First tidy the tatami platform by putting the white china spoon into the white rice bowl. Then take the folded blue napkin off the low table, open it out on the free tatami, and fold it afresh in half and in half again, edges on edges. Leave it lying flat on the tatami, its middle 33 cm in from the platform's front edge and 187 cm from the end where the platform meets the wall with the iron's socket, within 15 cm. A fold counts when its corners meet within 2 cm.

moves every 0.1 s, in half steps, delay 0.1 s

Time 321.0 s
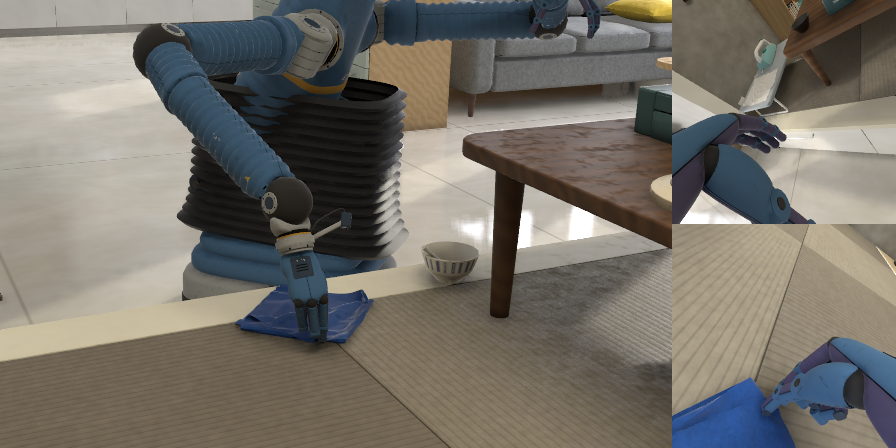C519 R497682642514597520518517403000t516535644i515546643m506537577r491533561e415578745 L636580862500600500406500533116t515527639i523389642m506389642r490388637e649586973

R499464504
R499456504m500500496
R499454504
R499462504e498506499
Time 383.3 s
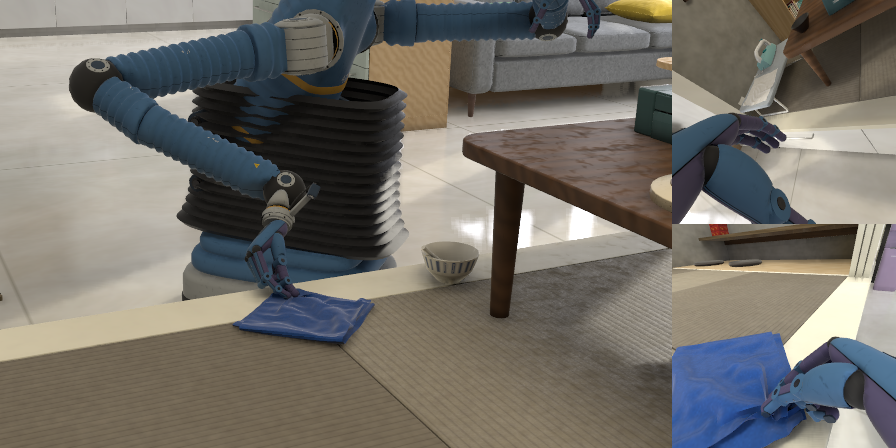C519 R481683691544571444420502440000t516533644i515549643m506535580r491531570e373603783 L636580862500600500406500533116t515527639i523389642m506389642r490388637e649586972

Rm500500496r500500496
Rm500500496r500501496
hold
Rm500500496r500501497
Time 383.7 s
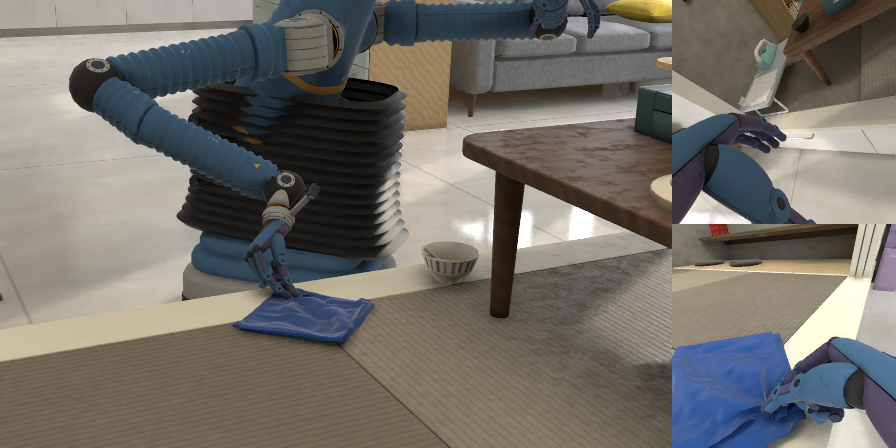C519 R481683691544571444420502440000t517534644i515548643m506536577r491532565e373603783 L636580862500600500406500533116t515527639i523389642m506389642r490388637e649586972

Rr500501497
R500494500r500501497
R501492498504500501500m500500496r500501497
R502486494507500504500r500501498
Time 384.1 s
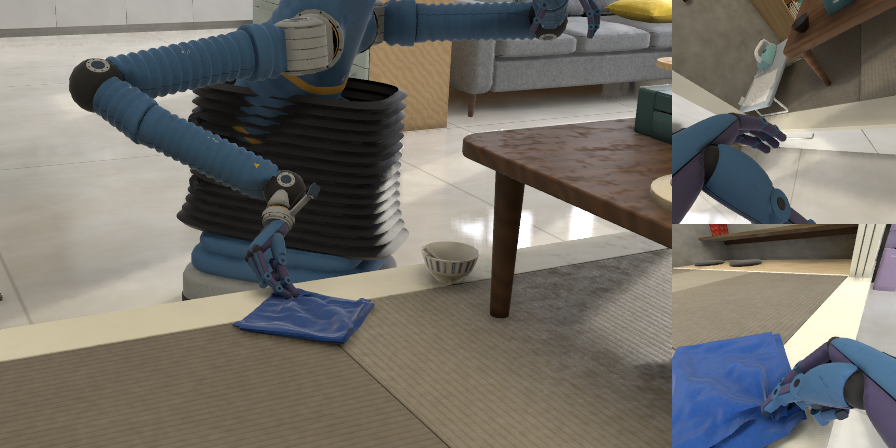C519 R481682691544571445420502440000t517534644i515548643m506536576r491534560e373603783 L636580862500600500406500533116t515527639i523389642m506389642r490388637e649586972

R505476491512500508500r499502498
R508470488518500510500m501500496
R508466486520498510500
R508468488518498510500
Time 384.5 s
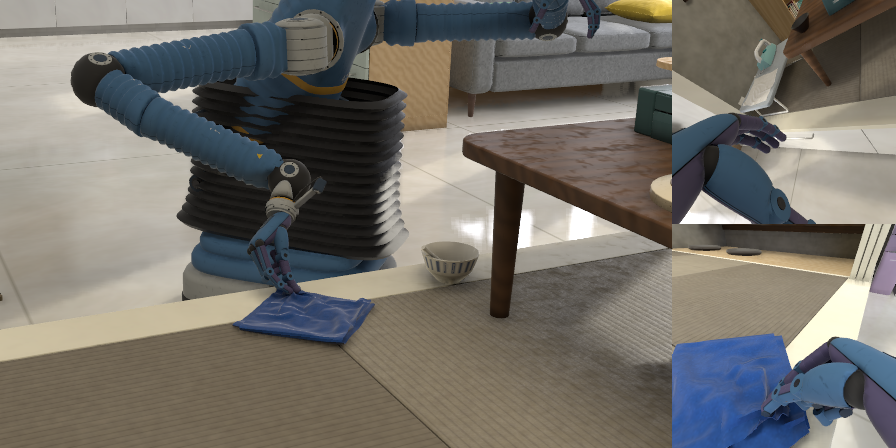C519 R482679689539579453420504440000t517534644i515548643m506537574r490536558e375599780 L636580862500600500406500533116t515527639i523389642m506389642r490388637e649586972

R505476491514500508500m500500496
R504484495508500507500
hold
hold
